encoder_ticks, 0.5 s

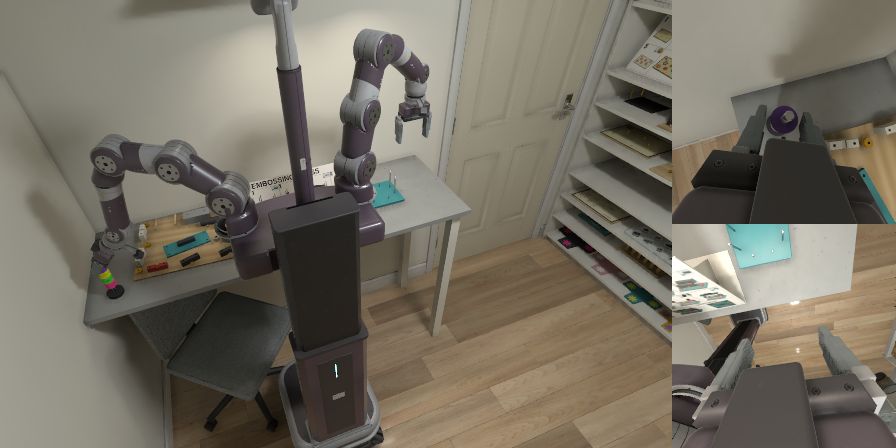R joints 59 11 -1 117 0 53 -59, 230 -470 387, 0 0 -100, 0 -100 0, 94. L joints 67 48 22 98 -4 -28 2, 269 659 143, 28 58 -77, 90 -44 0, 48. Torso joints 958. Base. Camera -912 182 1094, 73 -22 -65, -33 -94 -5
2719,2173,2042,3379,2047,2647,1377,94,2809,2592,2294,3165,2000,1733,2067,48,958,0,0,2048

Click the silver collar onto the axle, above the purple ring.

2719,2173,2042,3379,2048,2647,1377,94,2812,2539,2328,3239,2003,1679,2060,48,958,0,0,2048
